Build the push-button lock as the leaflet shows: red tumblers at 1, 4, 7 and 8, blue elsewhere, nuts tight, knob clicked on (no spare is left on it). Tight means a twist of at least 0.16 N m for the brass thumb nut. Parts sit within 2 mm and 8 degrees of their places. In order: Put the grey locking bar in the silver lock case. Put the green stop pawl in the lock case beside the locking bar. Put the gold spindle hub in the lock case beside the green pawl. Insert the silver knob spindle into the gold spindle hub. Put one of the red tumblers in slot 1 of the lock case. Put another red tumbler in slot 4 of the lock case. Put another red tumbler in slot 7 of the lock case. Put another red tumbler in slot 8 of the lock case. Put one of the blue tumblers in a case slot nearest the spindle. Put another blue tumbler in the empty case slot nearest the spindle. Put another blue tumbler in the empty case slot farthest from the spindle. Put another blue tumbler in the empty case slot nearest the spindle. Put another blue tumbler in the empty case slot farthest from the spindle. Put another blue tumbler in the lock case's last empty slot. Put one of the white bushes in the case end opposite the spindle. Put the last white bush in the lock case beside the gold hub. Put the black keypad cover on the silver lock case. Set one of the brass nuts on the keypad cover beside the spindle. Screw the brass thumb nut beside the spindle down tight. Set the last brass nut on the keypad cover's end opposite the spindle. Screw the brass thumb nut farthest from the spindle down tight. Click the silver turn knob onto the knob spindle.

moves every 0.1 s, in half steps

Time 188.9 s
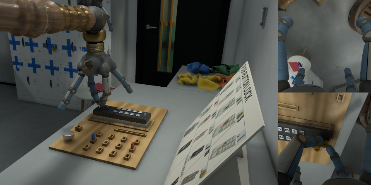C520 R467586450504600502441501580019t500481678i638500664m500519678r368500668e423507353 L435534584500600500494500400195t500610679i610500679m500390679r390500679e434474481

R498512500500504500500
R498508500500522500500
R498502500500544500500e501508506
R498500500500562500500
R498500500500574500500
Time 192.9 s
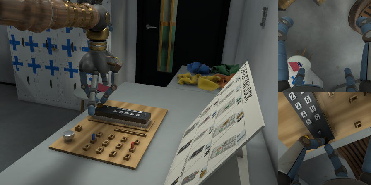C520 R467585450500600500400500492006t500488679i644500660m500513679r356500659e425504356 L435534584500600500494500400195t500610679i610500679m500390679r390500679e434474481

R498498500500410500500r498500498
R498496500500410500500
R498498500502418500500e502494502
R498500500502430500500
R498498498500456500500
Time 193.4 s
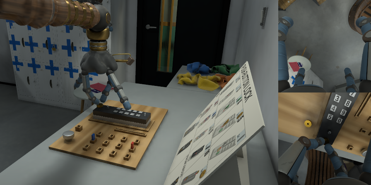C520 R468585450500600500436500423006t500487679i646500658m500513679r354500657e425501356 L435534584500600500494500400195t500610679i610500679m500390679r390500679e434474481

R496498497500482500500
R498498500
hold
hold
R498506498
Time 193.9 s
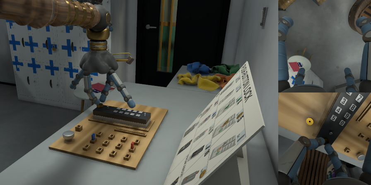C520 R468585450500600500443500418006t500487679i646500658m500513679r354500657e425501356 L435534584500600500494500400195t500610679i610500679m500390679r390500679e434474481

R499514496500502500500
R498512498500520500500
R498510500500546498500e500510502
R498510500500570498500m500502502e500510502
R500510500500586500500e498520502
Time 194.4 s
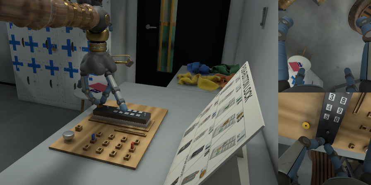C520 R467586450500600500420500440004t500487679i646500658m500511677r354500657e425502356 L435534584500600500494500400195t500610679i610500679m500390679r390500679e434475481

R500510500500592500500m500503503e498522502
R500510500500594500500m500504503e498520502
R500510500500594500500e498520502
R500510500500594498500m499505503e498520502
R498510498500594498500m499506504e496522499
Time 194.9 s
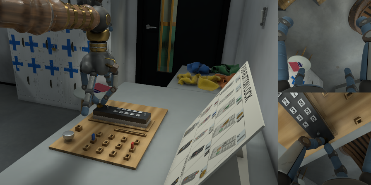C520 R467586450500600500403500523004t500487679i646500658m501510677r354500657e425506356 L435534584500600500494500400195t500610679i610500679m500390679r390500679e434475481

R498510498500594500500t500501500m498506504e497524504
R498510498500594500500m498507504e497522504
R498510498498594500500m498508504e497522504
R498512498498594500500t500500499e497524506
R498512498500594500500m498509505e497526506
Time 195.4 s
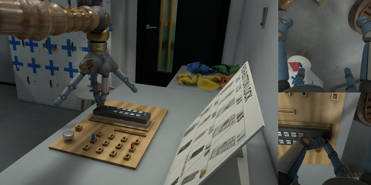C520 R468586450500600500457500590003t500488679i646500658m501510677r354500657e424510356 L435534584500600500494500400195t500610679i610500679m500390679r390500679e434474481

R498510498500594500500e495526503
R498510498500594500500m498511506e497526506
R498510498498594500500e497522506
R496510497498596502500t500500501m498512507e497526507
R496510497500596502500m498513507e495530507
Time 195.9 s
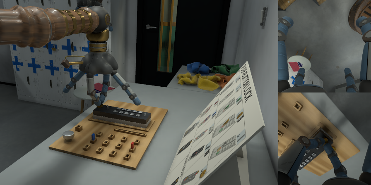C520 R468586450500600500544500590003t500487679i646500658m500509677r354500657e423516356 L435534584500600500494500400195t500610679i610500679m500390679r390500679e434474481

R498510498500596500500e495530507
R498512498498596500500m499514507e495528507
R496512497498598502500m499515507e494530509
R496512497500600502500m499515507e494530509
R496512499500600500500m499516507
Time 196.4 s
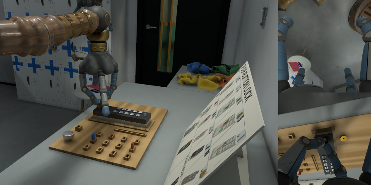C520 R468586450500600501598500519003t500487679i646500658m499510678r354500657e421522357 L435534584500600500494500400195t500610679i610500679m500390679r390500679e434474481

R496512497498598500500
R496512497500598502500m500517507e492536513
R498512498500598502500e492532513
R498512500500598502500m500517507e492534513
R498512500500600500500e490536512
